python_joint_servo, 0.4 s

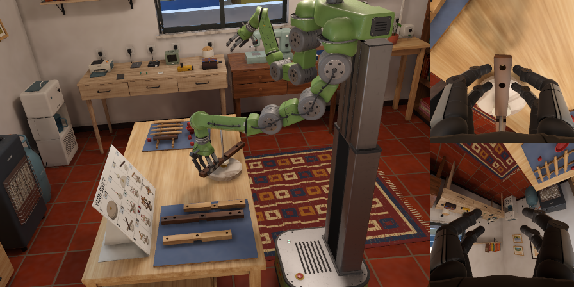R joints 67 3 65 81 150 133 28, 364 -654 466, 54 -47 -69, 66 75 0, 70, tips 18 -43 147, 18 43 146, -18 43 146, -18 -43 147. L joints -19 25 27 40 145 114 -59, 577 19 88, -3 -2 -100, 77 -64 -1, 36, tips 18 26 146, 18 -26 146, -18 -26 146, -18 26 146. Torso joints 830. Base. Camera 538 1445 1032, -1 -87 -50, -100 5 -7
right.servo_j([1.164, 0.056, 1.133, 1.417, 2.615, 2.323, 0.482])
right.gripper.move(0.070)
right.move_thumb(0.018, -0.043, 0.147)
right.move_index(0.018, 0.043, 0.146)
right.move_middle(-0.018, 0.043, 0.146)
right.move_ring(-0.018, -0.043, 0.147)
left.servo_j([-0.327, 0.428, 0.472, 0.704, 2.523, 1.983, -1.023])
left.gripper.move(0.036)
left.move_thumb(0.018, 0.026, 0.146)
left.move_index(0.018, -0.026, 0.146)
left.move_middle(-0.018, -0.026, 0.146)
left.move_ring(-0.018, 0.026, 0.146)
torso.move(0.830)
base.move(0.000, 0.000, 0.000)

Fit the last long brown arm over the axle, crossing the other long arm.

right.servo_j([1.164, 0.055, 1.134, 1.417, 2.614, 2.324, 0.482])
right.move_thumb(0.018, -0.042, 0.147)
left.servo_j([-0.304, 0.340, 0.626, 0.778, 2.407, 2.183, -1.007])
left.gripper.move(0.037)
left.move_index(0.018, -0.025, 0.146)
left.move_middle(-0.018, -0.025, 0.146)
left.move_ring(-0.018, 0.025, 0.146)
